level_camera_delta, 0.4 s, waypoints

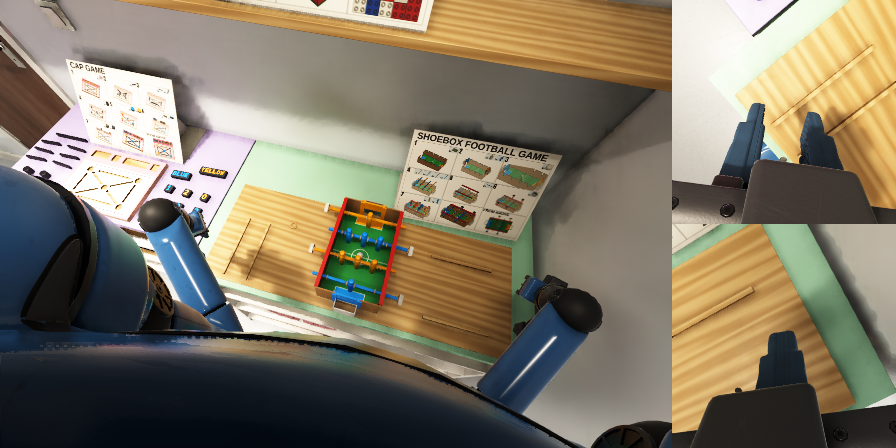R 478 727 211, 28 87 41, 83 -1 -56, 0. L -378 735 364, -12 95 28, 90 -1 43, 32. Base. Camera 923, 0 88 48, 100 0 0

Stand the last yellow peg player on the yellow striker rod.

R500500500500500500501 L445491507522509511500 B500500500
